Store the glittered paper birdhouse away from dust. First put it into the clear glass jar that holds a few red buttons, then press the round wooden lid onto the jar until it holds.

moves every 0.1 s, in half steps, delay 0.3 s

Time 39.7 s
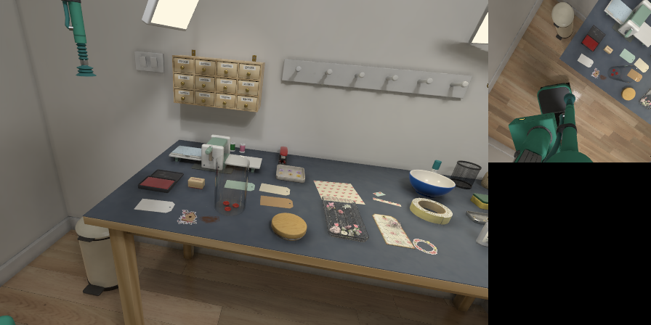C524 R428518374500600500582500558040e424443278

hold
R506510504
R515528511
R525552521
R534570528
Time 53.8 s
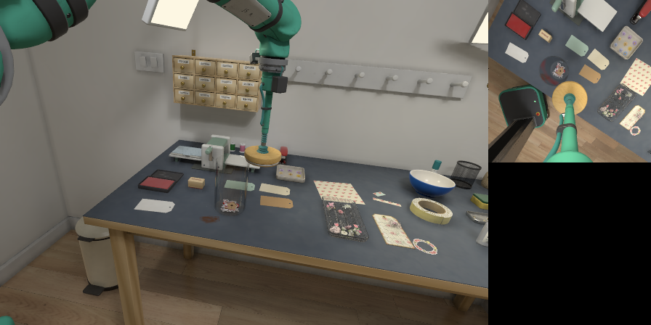C524 R515563413500600500582500558000e465478331

R454508526
R470506518
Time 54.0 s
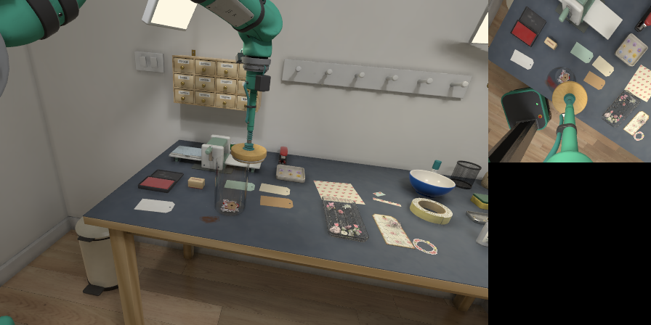C524 R506565418500600499582500558000e461478334

R486502508
R494500502
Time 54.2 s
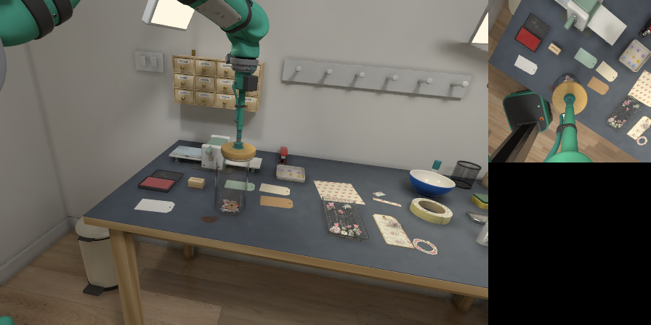C524 R499566421500600500582500558000e458478335

hold
R501500502
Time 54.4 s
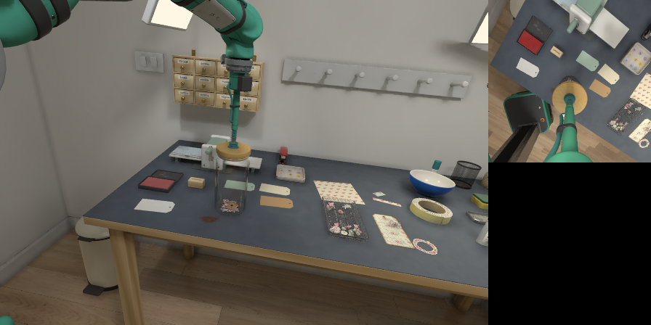C524 R496566423500600500582500558000e456479337

hold
hold
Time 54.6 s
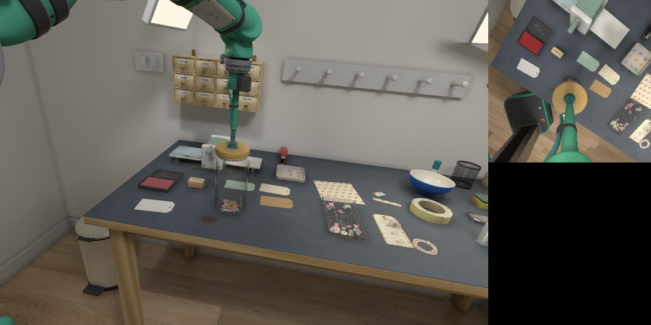C524 R496566423500600500582500558000e456479336

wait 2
R501502502
R503502503
hold
R501500502
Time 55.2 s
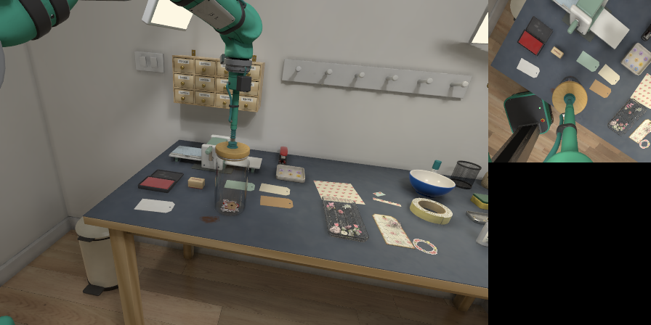C524 R496566423500600500582500558000e456479337

hold
hold
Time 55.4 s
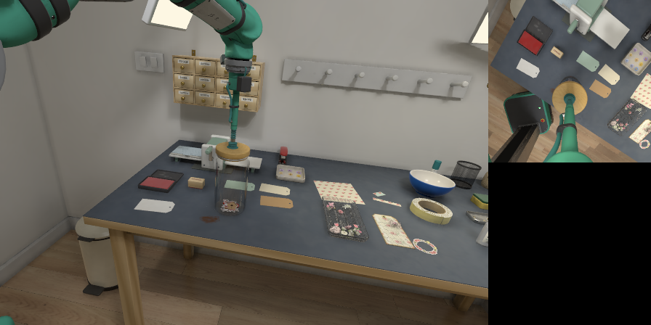C524 R497566423500600500582500558000e456479337

R500510500
R501522497
R502524499
